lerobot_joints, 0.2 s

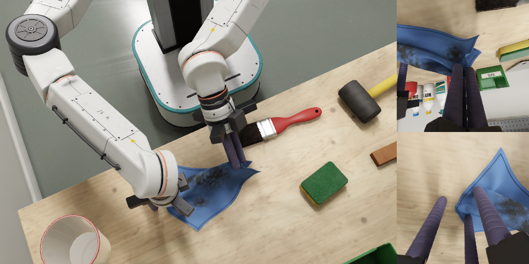R joints 110 44 70 69 71 109 111, 720 -355 914, 0 1 -100, -83 55 0, 57. L joints 130 -12 55 72 -60 -67 99, 720 -179 990, 65 1 -76, -2 100 0, 9. Torso joints 604. Camera 981 -335 1958, -35 10 -93, 42 91 -5
{"right_j1.pos": 110.5, "right_j2.pos": 43.8, "right_j3.pos": 69.7, "right_j4.pos": 69.1, "right_j5.pos": 70.8, "right_j6.pos": 108.9, "right_j7.pos": 111.0, "right_grip.pos": 49, "left_j1.pos": 130.1, "left_j2.pos": -11.6, "left_j3.pos": 55.0, "left_j4.pos": 71.8, "left_j5.pos": -60.1, "left_j6.pos": -67.1, "left_j7.pos": 99.5, "left_grip.pos": 7, "t1.pos": 603.8}

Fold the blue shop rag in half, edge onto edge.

{"right_j1.pos": 110.3, "right_j2.pos": 43.7, "right_j3.pos": 69.5, "right_j4.pos": 69.2, "right_j5.pos": 70.6, "right_j6.pos": 108.9, "right_j7.pos": 111.3, "right_grip.pos": 40, "left_j1.pos": 130.0, "left_j2.pos": -11.7, "left_j3.pos": 55.0, "left_j4.pos": 71.6, "left_j5.pos": -60.0, "left_j6.pos": -67.2, "left_j7.pos": 99.4, "left_grip.pos": 4, "t1.pos": 603.5}
